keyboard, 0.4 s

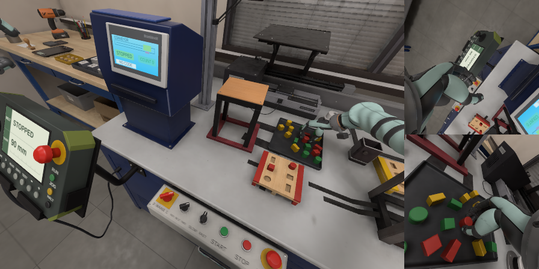R 473 464 483, 0 100 0, -54 0 84, 17, tips 13 24 104, 20 54 106, 5 53 105. L -273 74 244, 48 62 62, 37 -79 49, 30, tips 13 -18 104, 20 -61 105, 6 -61 105. Base. Head -12 32. Camera 494, 3 69 72, 100 -4 0

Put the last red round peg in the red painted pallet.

R> a17 r55 s14 q6 x17 thumb 0 3 0 index 0 -3 0 middle 0 -2 0
